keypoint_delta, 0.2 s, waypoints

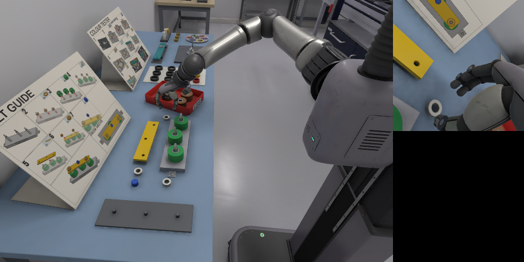R -96 525 768, 1 100 0, -98 1 22, 39, tips 13 14 104, 20 65 105, 5 65 105, -8 34 55. Base. Camera 1396, 2 64 77, 100 -3 0

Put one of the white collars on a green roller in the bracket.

R492526510494500501503499500t500499500i500500501m501500500r500500501 B500500500
